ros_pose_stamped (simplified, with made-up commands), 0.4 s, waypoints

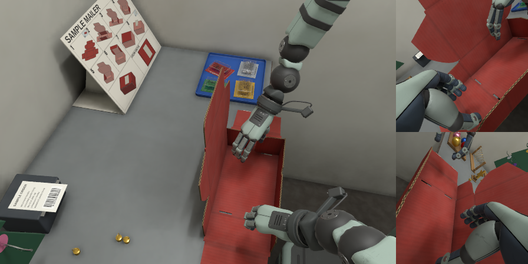R 470 -22 859, 5 -1 -100, 51 86 1, 74, tips 12 -4 104, 18 83 105, 3 81 105, -11 82 102. L 414 186 864, -4 -29 -96, -98 18 -2, 44, tips 13 -13 104, 18 -70 105, 4 -70 105, -10 -70 102. Base. Camera 507 538 1504, 13 -67 -73, -98 -21 2
right_pose: {position: {x: 0.4697, y: -0.0224, z: 0.8588}, orientation: {x: 0.264, y: 0.964, z: 0.000, w: 0.026}}
right_gripper: {position: 0.0739}
right_thumb: {thumb_x: 0.0124, thumb_y: -0.0043, thumb_z: 0.1043}
right_index: {index_x: 0.0177, index_y: 0.0832, index_z: 0.1054}
right_middle: {middle_x: 0.0034, middle_y: 0.0813, middle_z: 0.1052}
right_ring: {ring_x: -0.0107, ring_y: 0.0824, ring_z: 0.1023}
left_pose: {position: {x: 0.4139, y: 0.1862, z: 0.8639}, orientation: {x: 0.630, y: -0.762, z: 0.103, w: 0.109}}
left_gripper: {position: 0.0438}
left_thumb: {thumb_x: 0.0130, thumb_y: -0.0135, thumb_z: 0.1043}
left_index: {index_x: 0.0176, index_y: -0.0698, index_z: 0.1055}
left_middle: {middle_x: 0.0036, middle_y: -0.0699, middle_z: 0.1053}
left_ring: {ring_x: -0.0100, ring_y: -0.0695, ring_z: 0.1019}
base: {forward: 0.0000, left: 0.0000, turn_left: 0.000}

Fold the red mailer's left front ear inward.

right_pose: {position: {x: 0.4702, y: 0.0027, z: 0.8399}, orientation: {x: 0.190, y: 0.981, z: -0.010, w: 0.048}}
right_gripper: {position: 0.0806}
right_thumb: {thumb_x: 0.0124, thumb_y: -0.0106, thumb_z: 0.1033}
right_index: {index_x: 0.0177, index_y: 0.0896, index_z: 0.1043}
right_middle: {middle_x: 0.0034, middle_y: 0.0896, middle_z: 0.1052}
right_ring: {ring_x: -0.0107, ring_y: 0.0895, ring_z: 0.1023}
left_pose: {position: {x: 0.3992, y: 0.2079, z: 0.8458}, orientation: {x: 0.686, y: -0.707, z: 0.121, w: 0.125}}
left_gripper: {position: 0.0439}
left_thumb: {thumb_x: 0.0130, thumb_y: -0.0111, thumb_z: 0.1043}
left_index: {index_x: 0.0176, index_y: -0.0677, index_z: 0.1054}
left_middle: {middle_x: 0.0036, middle_y: -0.0672, middle_z: 0.1053}
left_ring: {ring_x: -0.0110, ring_y: -0.0680, ring_z: 0.1019}
base: {forward: -0.0001, left: 0.0000, turn_left: 0.000}
